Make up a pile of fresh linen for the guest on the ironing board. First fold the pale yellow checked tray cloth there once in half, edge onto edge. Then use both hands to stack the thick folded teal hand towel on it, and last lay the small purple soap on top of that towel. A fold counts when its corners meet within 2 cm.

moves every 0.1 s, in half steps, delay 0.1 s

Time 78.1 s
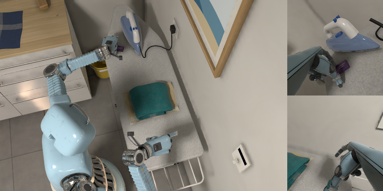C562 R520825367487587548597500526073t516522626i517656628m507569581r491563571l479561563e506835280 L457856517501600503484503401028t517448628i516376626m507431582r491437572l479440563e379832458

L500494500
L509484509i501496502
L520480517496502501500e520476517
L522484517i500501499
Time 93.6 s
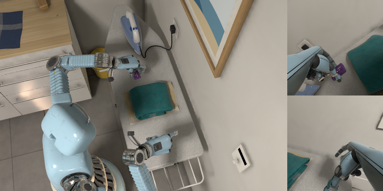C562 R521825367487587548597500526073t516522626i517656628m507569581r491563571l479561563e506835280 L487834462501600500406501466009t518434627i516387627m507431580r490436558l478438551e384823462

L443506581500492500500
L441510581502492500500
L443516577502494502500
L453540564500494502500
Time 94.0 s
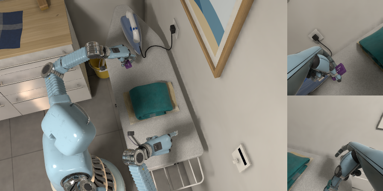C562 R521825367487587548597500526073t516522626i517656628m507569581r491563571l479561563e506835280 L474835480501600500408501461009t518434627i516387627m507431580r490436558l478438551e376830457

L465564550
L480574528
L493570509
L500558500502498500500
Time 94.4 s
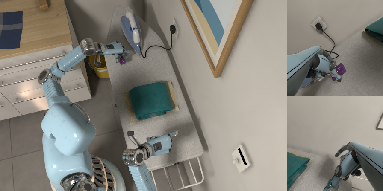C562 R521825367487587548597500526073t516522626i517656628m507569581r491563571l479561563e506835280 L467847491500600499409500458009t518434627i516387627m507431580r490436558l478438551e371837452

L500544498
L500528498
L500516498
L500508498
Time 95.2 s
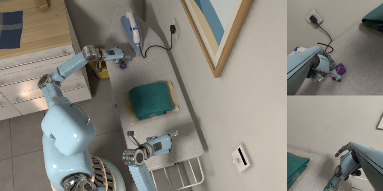C562 R521825367487587548597500525073t516522626i517656628m507569581r491563571l479561563e506835280 L467858491500600500409500458009t518434627i516387627m507431580r490436558l478438551e370842448

R498506512e503490494 Lt500502500i500498500m500501500
R498508516502500500500e504494501 Lt500504501i500496500m501500500
R497510520504500501500e501502508 Lt499511501i500490499r500500502l500500502
R497512524506500501500e498510514 L500498500t499525500i501476499m500500501r501503505l501502506
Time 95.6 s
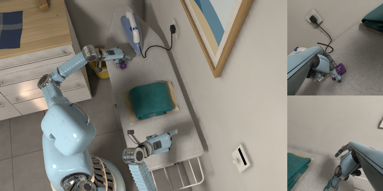C562 R520826370487586549597500525073t516522626i517656628m507569581r491563571l479561563e507833280 L467858491500600500409500458013t518437627i516384627m507431580r490436558l478438551e370842448

R496514528506500503500 L500486500t498528500i501466497r500501508l501501504
R496514530504500503500 L500472500t498530499i500466498l502501507
R494514529504500501500 L500458498t499519499i499482500r500500504l501500505
R494514529506500501500 L503446496t500513499i500495502r500500503l501500505
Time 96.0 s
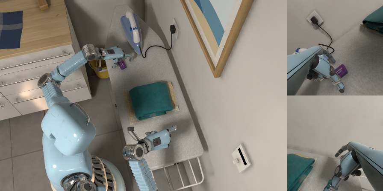C562 R520829376486584552597501525073t516522626i517656628m507569581r491563571l479561563e507836284 L467856491500600500409500458058t517464628i517349626m507431581r491438565l479439557e370841449

R496516530506500501500 L514442488492502499500t500507499r500500503l501500503
R496516530504502501500 L527446479486504496500t500504499i500502501r500500503
R496514530506502501500 L539458469479506491500r500499502l501500501
R494514529506500501500 L548468460471508488500r500499502l501500501
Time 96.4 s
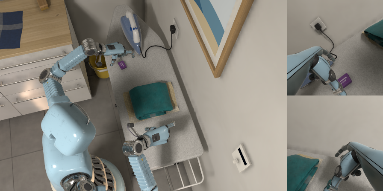C562 R519833383486582555597500525073t516522626i517656628m507569581r491563571l479561563e506839289 L470844489502600495409499459073t516477627i517344628m507431581r491438570l479439562e374835454

R496516528504500501500 L555474455467510488500t500499500
R496516530504500501500 L557478453467510488500t500499500
R496516530506500503500 L557482453467508488500
R496514528506500503500 L555486455467508488500
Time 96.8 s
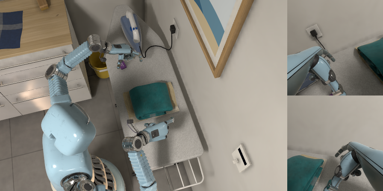C562 R518836390485580558597500525073t516522626i517656628m507569581r491563571l479561563e505842293 L482838478509596472406498466073t516477627i516345628m507431581r491437571l479439563e382834458

R497514526506500501500 L555496455469508488500
R495512525 L555508455471508488500
R495510522504500501500 L548518460475506489500
R498508516e499502508 L539522467479504491500
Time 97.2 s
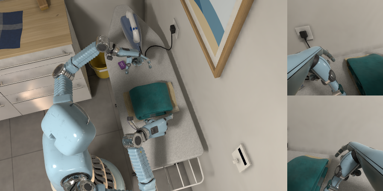C562 R517839396484578561597500525073t516522626i517656628m507569581r491563571l479561563e503845297 L494836467513585450404498472072t516477626i516345628m507431581r491437571l479439563e391837459

R499506510502500500500e499500504 L530520476483504494500
R499502508e497502504 L523514483489502494500
Re498502502 L512506489495500495500
L503500496498500498500
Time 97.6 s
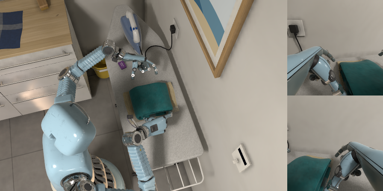C562 R517840399484577562597500525073t516522626i517656628m507569581r491563571l479561563e503846299 L501840461515577439403499475072t516477626i516345628m507431581r491437571l479439563e396842458

hold
hold
R498514502 L498514498
R497530504 L501530496
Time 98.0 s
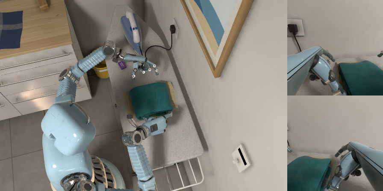C562 R517840400484577562597500525073t516522626i517656628m507569581r491563571l479561563e502846299 L501840460516577438403500475072t516477626i516345628m507431581r491437571l479439563e396843458

R497544506502502500500 L501544494
R495554507 L501552492
R495550507e483522490 L501552492
R497544506 L501546492
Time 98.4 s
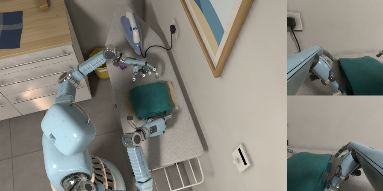C562 R516849401485577562597500524073t516522626i517656628m507569581r491563571l479561563e499851297 L502849459516577438403500475072t516477626i516345628m507431581r491437571l479439563e395847454

R497532504 L501532494
R497520504 L501518496
R497510506 L501508492
R497502510 L504502488
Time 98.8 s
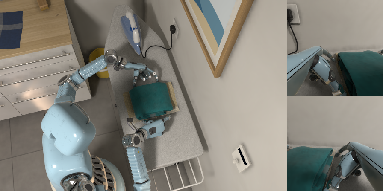C562 R516857402485576563597500524073t516522626i517656628m507569581r491563571l479561563e496854296 L502857458516577438403500475072t516477626i516345628m507431581r491437571l479439563e394851452

R496498512 L504500486
R496498514 L504498486
R494498515 L502498484
R494498515i500499499 L502498482
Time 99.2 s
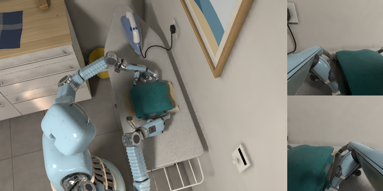C562 R515857405485577562597500524073t516522626i516656628m507569581r491563571l479561563e496855298 L503857456516577438403500475073t515477626i516345628m507431581r491437571l479439563e394851451

R496498512 L504498486t501500500
R497498510t501501500 L503498490
R497492506 L501494492i501500499
R498486502 L499488496t502501500
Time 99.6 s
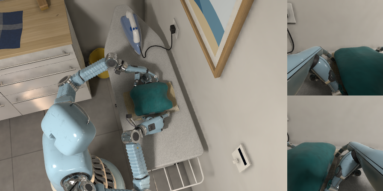C562 R515857407485577563597500524073t516523626i516655627m507569581r491563571l479561563e496855301 L503857453516577438403500475072t516477626i516345628m507431581r491437571l479439563e394852451

R500480498 L500480500i501499499
R500476498t501499500e513484508 L500474500
R500470500i501501501 L500468498
R500466500 L500466498i500499500
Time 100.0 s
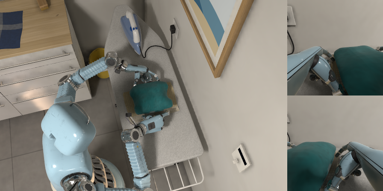C562 R515853408485576563597500524072t516524626i516655627m507569581r491563571l479561563e497853303 L503853453516577438403500475073t517478626i516345627m507431581r491437571l479439563e394850452

R498470500 L500468500
R498476500 L498476498t500499500
R500484500 L498486498
hold
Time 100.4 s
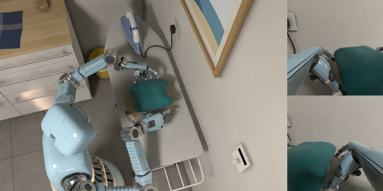C562 R515847408485576563597500524073t517523626i516656628m507569581r491563571l479561563e499850305 L503847452516577438403500475073t517478626i516345627m507431581r491437571l479439563e395847455

hold
Rt500499500 Li500499501
R498500498 L500498498t499501500
R501500490 L504498488
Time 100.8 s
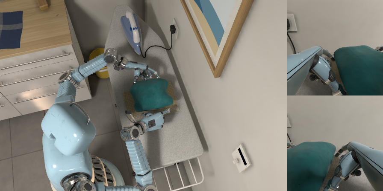C562 R515846408485576563597500524073t517523626i516656628m507569581r491563571l479561563e500850305 L503846452516577438403500475072t517477626i516344627m507431581r491437571l479439563e395847455

R505500478 L505498476i501500500
R509500465t500501500 L509500465i501501500
R512500453i500499499e504496452 L512500453t501500500
R518498444 L516500442
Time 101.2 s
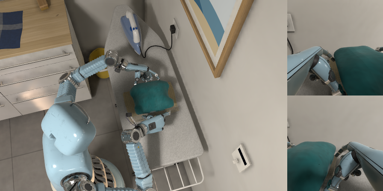C562 R516847403485576563597500524074t516522626i516656628m507569581r491563571l479561563e499850301 L504846448516577438403500475073t515478626i516344628m507431581r491437571l479439563e395848454

R519500432 L519500432i500500499
R521500420 L521500420
R524500414 L522500412t501500500
R526500413i501501500e479484398 L524500410
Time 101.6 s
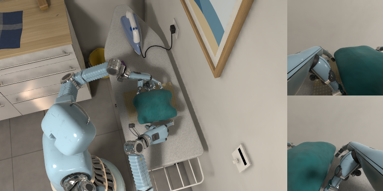C562 R520847389485576563597500524072t516523626i516654627m507569581r491563571l479561563e498850285 L508847433516577438403500475073t516477626i516345627m507431581r491437571l479439563e398849454

R526502411e474476396 L524500412
R524502410 L524500412
R524500412 L524500410
R524500412500498500500i500500501 L522498410
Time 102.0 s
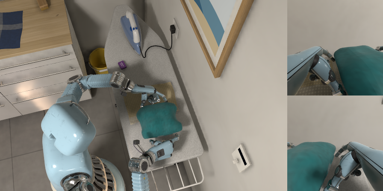C562 R525847369485576563597500524073t516523626i517655627m507569581r491563571l479561563e492846262 L513847414516577438403500475073t516477626i516345627m507431581r491437571l479439563e407852452

R524502412 L522500412
R523506422 L521504422
R519510436 L517510434
R512522459 L512524457
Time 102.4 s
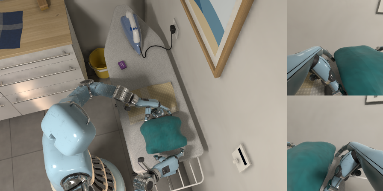C562 R530848350484576562597500525073t516523626i516655628m507569581r491563571l479561563e480838243 L518848395516577438403500475073t516477626i516345627m507431581r491437571l479439563e421857448

R505534478 L505534480
R501532494e485508494 L501532494
R498524500 L498522500
R501516496 L497514504i501499501
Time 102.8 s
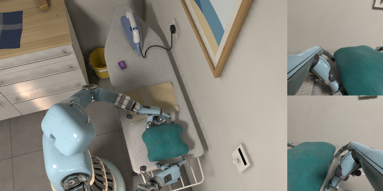C562 R532854344484576562597500525073t516523626i516655628m507569581r491563571l479561563e473837237 L520854389516577438403500475073t516477626i516345627m507431581r491437571l479439563e422861443

R501510492 L497510510
R504508488 L496508514500498500500
R504508486 L496508514
R504506484i500500499 L496506514
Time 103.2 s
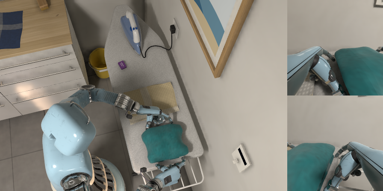C562 R532857343484576562597500525073t516523626i516655628m507569581r491563571l479561563e472837236 L519856391516577438403500475073t516477626i517344628m507431581r491437571l479439563e419862443

R504502484 L496504516i500501500
R502500484 L494502515
R502502486 L494502513i499501499
R501502492 L497500508
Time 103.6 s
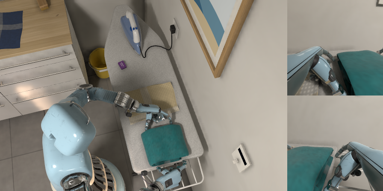C562 R533858339484576563597500525073t516523626i516655627m507569581r491563571l479561563e469835234 L519858394516577438403500475073t517477626i517345628m507431581r491437571l479439563e416861444

hold
Lt499500500
hold
L500498502t499494500i500506500
L499486504502500500500t500491502i500512500
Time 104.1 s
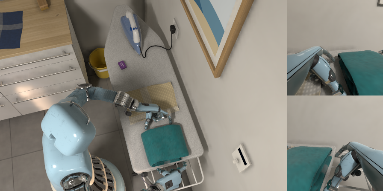C562 R533858338484576562597500525073t516523626i516655627m507569581r491563571l479561563e469835233 L518858395516577438403500475073t516477626i516345627m507431581r491437571l479439563e415861445

L497474508506500501500t500490501i500512500
L496462514508500503500t500490500i500512500
L499458524510500503500t500487500i500512500
L505460539517502506500i500512500
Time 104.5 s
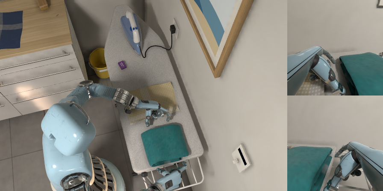C562 R533858338484576562597500525073t516523626i516655627m507569581r491563571l479561563e469835233 L518851398515580441403500474052t516465628i516361627m507431581r491437571l479439563e418857448

L511468554525502509500i500512500
L515476565527500510500t500495498i500512500
L517484567529500508500t500493500i500512500
L517488567529500508500t500488500i500505500
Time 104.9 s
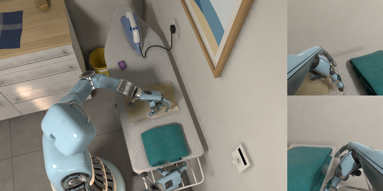C562 R533858338484576562597500525073t516523626i516655627m507569581r491563571l479561563e469835233 L520846411510590457403499475037t516457628i516377627m507431581r491437571l479439563e424846455

L517490567527500508500t500488500i500504500
L519492567527500508500t500488499
L519496567527500508500t500501500i501503500
L517506565523500507500t499500500i501504500m501501497r499500497l501500497
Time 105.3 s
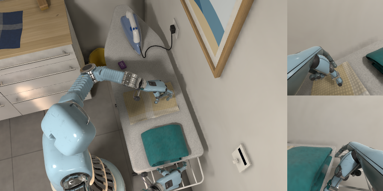C562 R533858338484576562597500525073t516523626i516655627m507569581r491563571l479561563e469835233 L525844426504597477403498475021t517443628i516382627m507430582r491437571l479439563e427836460

L515516565521500507500t499499500i500501500m500501500r499500500l501500500
L515522565522498505500t500495500i500502500m500501498r500500499l501500498
L516526563520498505500m500501496r500499498l501500497
L511532550516500504500t500499500i500499500m501500500r500499501l501500501
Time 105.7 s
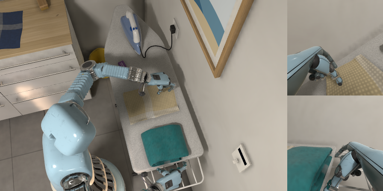C562 R533858338484576562597500525073t516523626i516655627m507569581r491563571l479561563e469835233 L528848441499600493403497474019t517443628i517385627m507431581r491437570l479439562e427831462

L507538535512500502500t499499500i500501500m501501499r499500500l501500500
L504538517t499497499i500498500m500500501r500500503l500500502
L501532504
L500522500l501500501
